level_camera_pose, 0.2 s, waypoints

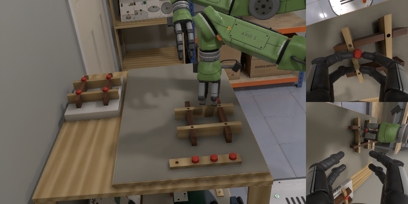R 67 423 982, 1 71 -71, 0 -71 -71, 57, tips 18 -37 146, 18 37 146, -18 37 147, -18 -37 147. L 123 530 819, 0 100 -1, -27 -1 -96, 15, tips 18 17 131, 18 -15 131, -18 -12 130, -18 13 130. Base. Camera 606, -6 53 85, 99 11 0
R517606495501571429500429429057t500500500i500500500m500500500r500500500 L531633455500600499473499404015t500500500i500500500m500500500r500500500 B500500500

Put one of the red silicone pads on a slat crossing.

R517606495501571429500429429058r500499500 L534635459499600500473499404001t500499499i500503499r500501500
